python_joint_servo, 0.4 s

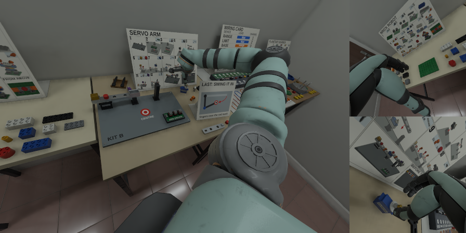R joints 104 105 -109 97 -142 78 -129, 478 -610 880, -19 -18 -97, 61 -79 2, 36, tips 13 15 105, 18 63 105, 3 64 105. L joints 106 89 -54 118 123 -107 90, 492 252 1102, 0 0 -100, -100 0 0, 81, tips 13 10 103, 18 -89 104, 3 -90 105. Torso joints 155. Base. Head -49 41. Camera 174 -65 1262, 32 -57 -75, -73 -66 19
right.servo_j([1.807, 1.825, -1.899, 1.692, -2.471, 1.367, -2.250])
right.gripper.move(0.036)
right.move_thumb(0.013, 0.015, 0.105)
right.move_index(0.018, 0.063, 0.105)
right.move_middle(0.003, 0.064, 0.105)
left.servo_j([1.846, 1.559, -0.940, 2.063, 2.151, -1.874, 1.576])
left.gripper.move(0.081)
left.move_thumb(0.013, 0.010, 0.103)
left.move_index(0.018, -0.089, 0.104)
left.move_middle(0.003, -0.090, 0.105)
torso.move(0.155)
base.move(0.000, 0.000, 0.000)
head.move(-0.857, 0.710)

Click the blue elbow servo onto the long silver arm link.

right.servo_j([1.740, 1.791, -1.917, 1.693, -2.492, 1.296, -2.140])
right.move_middle(0.003, 0.063, 0.106)
